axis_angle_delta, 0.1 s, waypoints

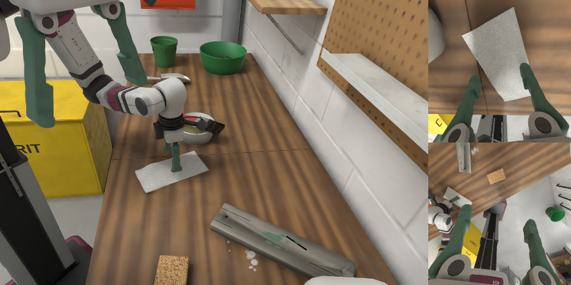R 526 41 440, 0 0 -100, 0 -100 0, 100. L 338 340 42, -3 2 -100, 84 -53 -4, 76. Camera 788 -106 594, -45 65 -62, 80 60 5

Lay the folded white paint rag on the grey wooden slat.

right position: 0.0 0.0 0.0
left position: 0.9 2.1 2.2; rotation: -0.04 -0.03 -1.00 31.0; gripper: 5.6
